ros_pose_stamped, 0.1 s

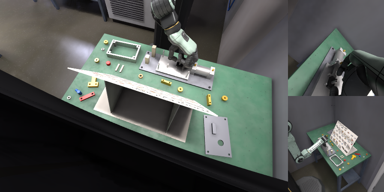R 478 159 864, 25 1 -97, 8 100 3, 20, tips 22 29 128, 23 83 131, 8 52 87, -13 49 77. Base. Camera 918 136 1405, -37 -14 -92, -33 94 -1
pose: {position: {x: 0.4776, y: 0.1589, z: 0.8639}, orientation: {x: 0.043, y: 0.991, z: 0.010, w: 0.123}}
gripper: {position: 0.0196}
thumb: {thumb_x: 0.0221, thumb_y: 0.0292, thumb_z: 0.1283}
index: {index_x: 0.0225, index_y: 0.0833, index_z: 0.1308}
middle: {middle_x: 0.0080, middle_y: 0.0524, middle_z: 0.0867}
ring: {ring_x: -0.0133, ring_y: 0.0488, ring_z: 0.0773}
base: {forward: 0.0000, left: 0.0000, turn_left: 0.000}

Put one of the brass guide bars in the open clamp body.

gripper: {position: 0.0195}
thumb: {thumb_x: 0.0222, thumb_y: 0.0297, thumb_z: 0.1284}
index: {index_x: 0.0222, index_y: 0.0834, index_z: 0.1307}
middle: {middle_x: 0.0081, middle_y: 0.0524, middle_z: 0.0884}
ring: {ring_x: -0.0133, ring_y: 0.0482, ring_z: 0.0799}
base: {forward: -0.0001, left: 0.0000, turn_left: 0.000}
